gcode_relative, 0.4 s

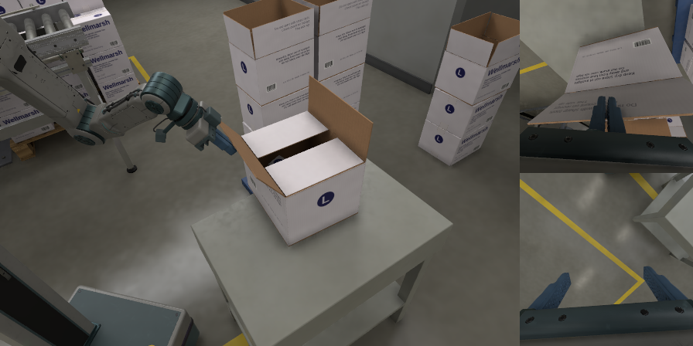R 724 -240 356, 0 0 -100, 0 100 0, 110. L 514 369 299, 53 19 -83, -33 94 0, 3. Camera 797 -204 821, -25 67 -70, 96 25 -11

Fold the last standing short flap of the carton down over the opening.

T1 G91 G1 X0.3 Y0.5 Z-0.1
T2 G91 G1 X22.8 Y20.7 Z13.0 A-0.7 B0.9 C0.0 S6.6
